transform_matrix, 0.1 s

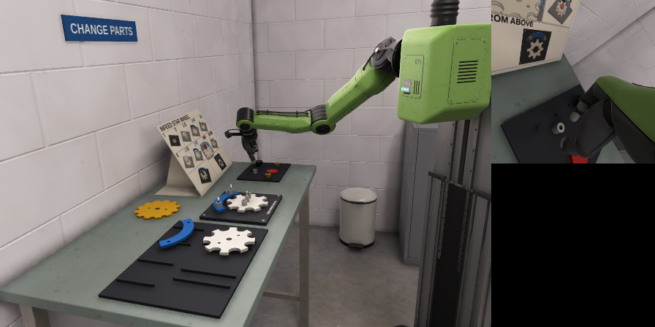R 418 -587 72, -25 4 -97, -13 -99 0, 16, tips 15 25 124, 15 69 126, 6 43 74, -10 40 66. Base. Camera 805 878 512, -23 -93 -29, -97 25 -5
matrix: 0.960 -0.131 -0.246 0.418 -0.126 -0.991 0.036 -0.587 -0.249 -0.004 -0.969 0.072; gripper: 0.016; thumb: 0.015 0.025 0.124; index: 0.015 0.069 0.126; middle: 0.006 0.043 0.074; ring: -0.010 0.040 0.066
base: 0.000 0.000 0.000

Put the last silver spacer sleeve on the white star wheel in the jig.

matrix: 0.951 -0.212 -0.227 0.407 -0.211 -0.977 0.030 -0.601 -0.228 0.020 -0.973 0.061; gripper: 0.017; thumb: 0.015 0.024 0.124; index: 0.015 0.069 0.125; ring: -0.010 0.040 0.065
